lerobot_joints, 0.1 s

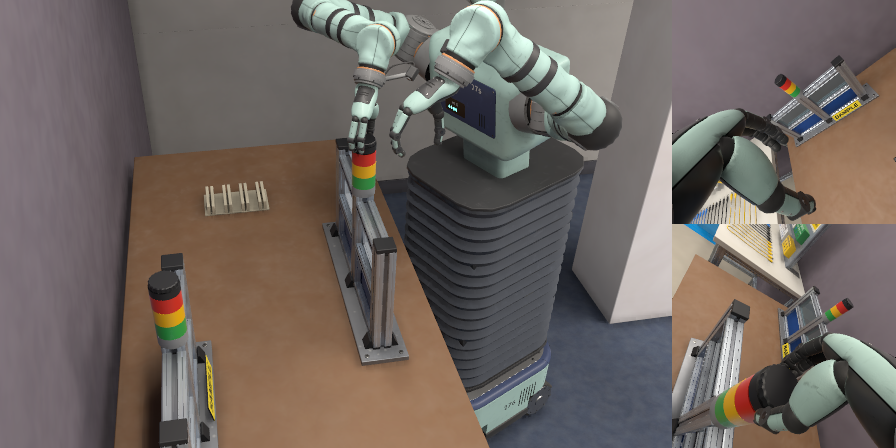R joints 117 41 -72 104 107 -88 88, 460 64 381, 0 0 -100, 86 51 0, 41, tips 13 11 104, 18 66 105, 3 65 105. L joints 109 76 -53 77 125 -116 57, 557 331 533, 1 6 -100, -99 14 0, 59, tips 10 -4 104, 18 -76 105, 4 -75 105. Torso joints 219. Base. Camera 1294 1134 1142, -47 -66 -58, -81 58 0
{"right_j1.pos": 117.1, "right_j2.pos": 40.8, "right_j3.pos": -72.4, "right_j4.pos": 103.7, "right_j5.pos": 107.3, "right_j6.pos": -87.6, "right_j7.pos": 88.5, "right_grip.pos": 51, "right_thumb_x.pos": 12.9, "right_thumb_y.pos": 11.3, "right_thumb_z.pos": 104.3, "right_index_x.pos": 17.6, "right_index_y.pos": 65.6, "right_index_z.pos": 105.0, "right_middle_x.pos": 2.8, "right_middle_y.pos": 64.9, "right_middle_z.pos": 105.1, "left_j1.pos": 109.0, "left_j2.pos": 76.3, "left_j3.pos": -53.4, "left_j4.pos": 77.2, "left_j5.pos": 125.5, "left_j6.pos": -115.7, "left_j7.pos": 56.6, "left_grip.pos": 73, "left_thumb_x.pos": 9.8, "left_thumb_y.pos": -3.7, "left_thumb_z.pos": 103.9, "left_index_x.pos": 17.7, "left_index_y.pos": -75.6, "left_index_z.pos": 105.1, "left_middle_x.pos": 4.0, "left_middle_y.pos": -75.5, "left_middle_z.pos": 104.8, "t1.pos": 219.4, "forward.pos": 0.0, "left.pos": 0.0, "turn_left.pos": 0.0}

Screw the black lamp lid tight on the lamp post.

{"right_j1.pos": 128.0, "right_j2.pos": 36.3, "right_j3.pos": -82.9, "right_j4.pos": 100.9, "right_j5.pos": 113.3, "right_j6.pos": -96.0, "right_j7.pos": 117.3, "right_grip.pos": 33, "right_thumb_x.pos": 15.0, "right_thumb_y.pos": 33.9, "right_thumb_z.pos": 99.5, "right_index_x.pos": 16.8, "right_index_y.pos": 51.4, "right_index_z.pos": 102.1, "right_middle_x.pos": 3.6, "right_middle_y.pos": 56.7, "right_middle_z.pos": 102.7, "left_j1.pos": 109.0, "left_j2.pos": 76.2, "left_j3.pos": -53.4, "left_j4.pos": 77.1, "left_j5.pos": 125.4, "left_j6.pos": -115.7, "left_j7.pos": 56.5, "left_grip.pos": 73, "left_thumb_x.pos": 10.0, "left_thumb_y.pos": -3.2, "left_thumb_z.pos": 103.9, "left_index_x.pos": 17.5, "left_index_y.pos": -75.1, "left_index_z.pos": 105.6, "left_middle_x.pos": 3.9, "left_middle_y.pos": -75.0, "left_middle_z.pos": 104.9, "t1.pos": 219.3, "forward.pos": 0.0, "left.pos": 0.0, "turn_left.pos": 0.0}
